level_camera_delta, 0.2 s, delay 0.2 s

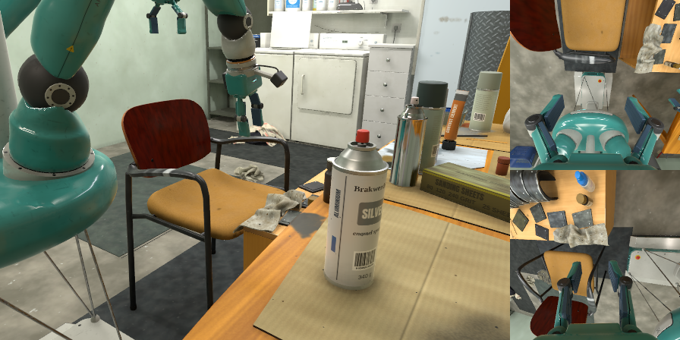R -7 206 900, 14 97 21, -53 26 -81, 46. L -249 9 1185, 0 100 0, 84 0 -55, 96. Camera 1087, 0 33 94, 100 -1 0

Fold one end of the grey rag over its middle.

R500500500500500500498 L500500500
